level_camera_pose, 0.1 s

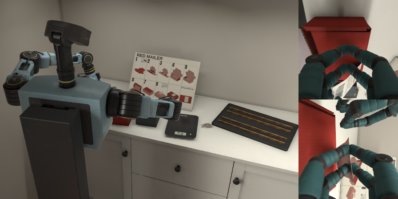R -206 893 1548, -18 44 88, 9 -88 46, 0, tips 19 -2 129, 19 6 129, -19 8 131, -19 -3 129. L -284 918 1600, 24 97 -5, 19 0 98, 0, tips 19 4 130, 19 -6 131, -19 -6 130, -19 4 130. Base. Camera 1056, 1 51 86, 100 -1 0
R448723637482544588509412546000t500500500i500500500m500500500r500500500 L429730650524597495519500598000t500500500i500500500m500500500r500500500 B500500500

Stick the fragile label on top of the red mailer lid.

R449721636464541584509412547000t500507497i500488494m500483491r500511495 Lt500484491i500524486m500522487r500477486
